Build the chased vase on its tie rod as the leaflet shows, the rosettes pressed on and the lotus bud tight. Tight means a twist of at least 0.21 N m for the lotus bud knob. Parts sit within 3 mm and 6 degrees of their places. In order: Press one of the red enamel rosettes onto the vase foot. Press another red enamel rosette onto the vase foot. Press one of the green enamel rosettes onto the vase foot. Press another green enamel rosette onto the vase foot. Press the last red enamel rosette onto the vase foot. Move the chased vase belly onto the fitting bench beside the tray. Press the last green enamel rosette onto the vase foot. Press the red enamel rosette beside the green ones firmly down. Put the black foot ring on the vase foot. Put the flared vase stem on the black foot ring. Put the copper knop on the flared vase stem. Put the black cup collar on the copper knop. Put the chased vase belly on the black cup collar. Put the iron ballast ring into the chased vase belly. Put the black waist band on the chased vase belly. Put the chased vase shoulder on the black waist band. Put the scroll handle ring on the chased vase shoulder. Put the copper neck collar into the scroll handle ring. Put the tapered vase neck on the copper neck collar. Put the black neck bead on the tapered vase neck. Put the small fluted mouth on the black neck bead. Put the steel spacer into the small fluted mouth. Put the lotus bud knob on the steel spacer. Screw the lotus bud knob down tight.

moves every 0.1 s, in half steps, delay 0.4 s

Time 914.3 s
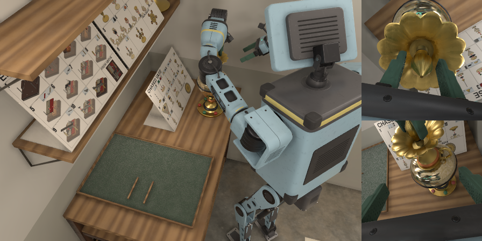C547 R576714562422561512527517595109e672735563 L543722570499600501413500452047e530686496

L500500500500438500500
L502500499500438500500
L502500499500440500500
L499500498500440500500
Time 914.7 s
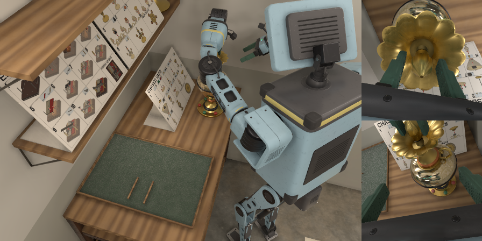C547 R576714562422561512527517595109e672735563 L542722570499600501442500418047e530686496

L498500501500438500500
L500500500500438500500
L500500500499438498500
L500502500499438498500
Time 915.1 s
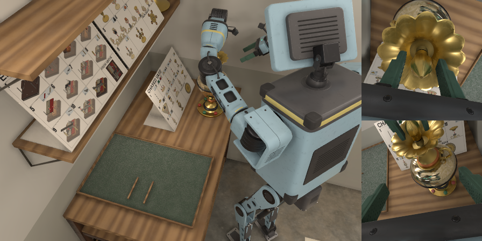C547 R576714562422561512527517595109e672735563 L543721570498600500485500401047e530687496

L500502500500440500500
L500500500500440500500
L500498500500438500500
L500500500500438500500
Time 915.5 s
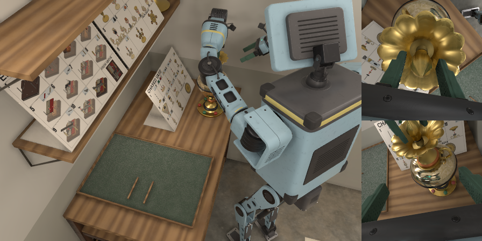C547 R576714562422561512527517595109e672735563 L542721570499600499532500405047e531688497

L500500500500440500500
L500500500500440500500
L500500500500438500500
L501500502500438500500
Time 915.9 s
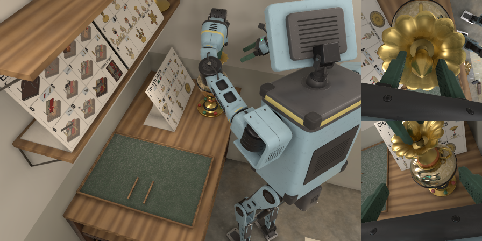C547 R575714562422561512527517595109e672735563 L542721569499600499571500429047e531688497

L501500502500438500500
L500500500500440500500
L500500500500440500500
L500500500499438498500
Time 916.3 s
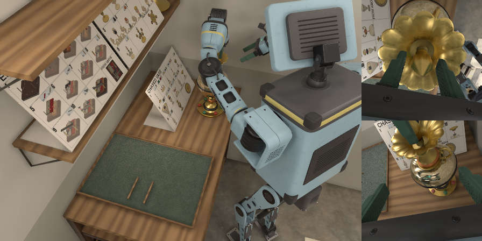C547 R575714562422561512527517595109e672735563 L542721569500600499593500463047e531689497

L502502499499438498500
L500502500500446500500
L499500498500470500500
hold
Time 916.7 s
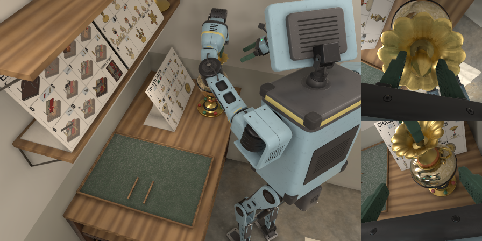C547 R576714562422561512527517595109e672735563 L543721569500600499600500508047e531690497

hold
hold
hold
hold
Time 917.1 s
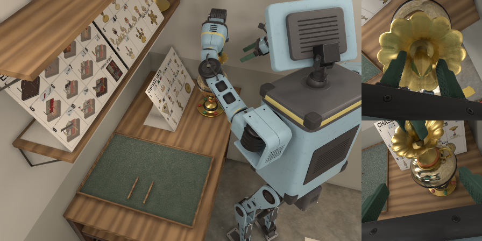C547 R576714562422561512527517595109e672735563 L543722569501600499590499544047e531690497

hold
L500500500500500500495
hold
L500500500500500500495
L500500500500500500495
L500500500500500500495
L500500500500500500495
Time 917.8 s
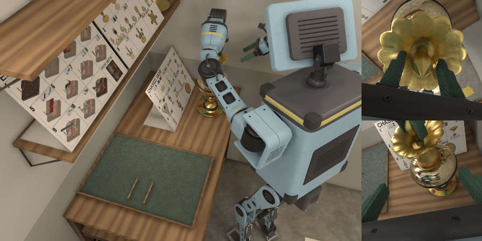C547 R576714562422561512527517595109e672735563 L543722569501600499590499544042e531690497

L500500500500500500495
L500500500500500500495
hold
hold
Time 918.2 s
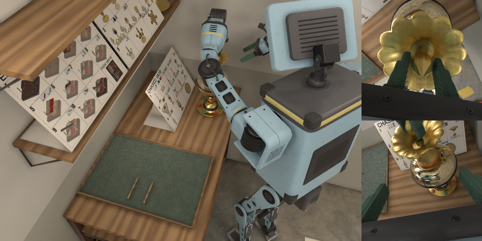C547 R576714562422561512527517595109e672735563 L543722569501600499590499544032e531690497

L500500500500500500495
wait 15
L500500500500504500500
L500500500500516500500
L500500500500526500500
L500500500500530500500
L500500500501530502500
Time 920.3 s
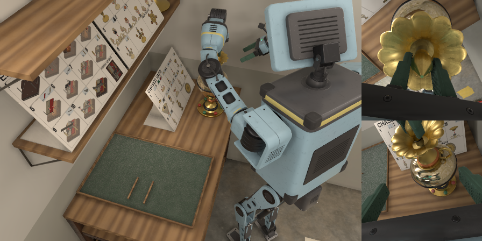C547 R576714562422561512527517595109e672735563 L543722569501600499590499543030e531690497

L500500500501530502500
L500500500500530500500
L500500500500530500500
L500500500500532500500
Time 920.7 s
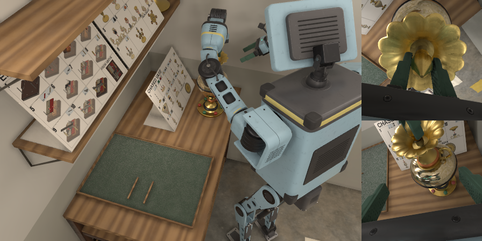C547 R575714562422561512527517595109e672736563 L543722569501600499597499523030e531690497

L500500500500532500500
L500500500500530500500
L500500500500530500500
L500500500500530500500
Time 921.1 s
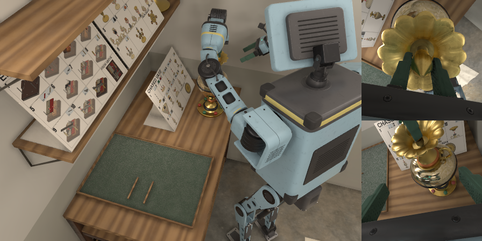C547 R575714562422561512527517595109e672735563 L543722569501600499600499500030e531690497

L500500500500530500500
L500500500500530500500
L500500500500532500500
L500500500500532500500
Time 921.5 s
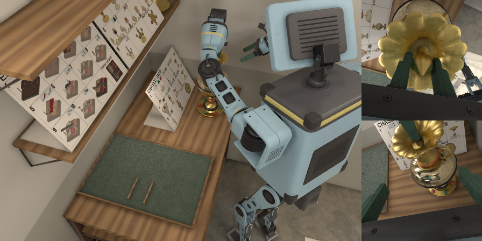C547 R576714562422561512527517595109e672735563 L543722569500600499598499479030e531690497

L500500500500530500500
L500500500500526500500
L501500502500514500500
hold
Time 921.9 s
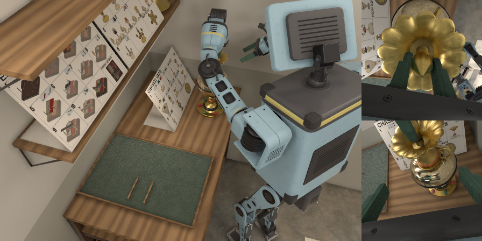C547 R576714562422561512527517595109e672736563 L542722569500600499590499457030e531690497

hold
L500500500500502500500
L500500500500524500500
L500500500500556500500
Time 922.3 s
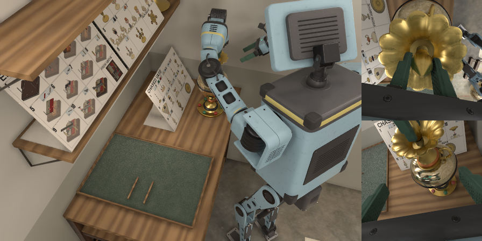C547 R575714562422561512527517595109e672735563 L542722569500600499583499444030e531690497

L501500502500576500500
L501500502500580500500
L501500502500580500500
L500500500500580500500
L500500500500580500500
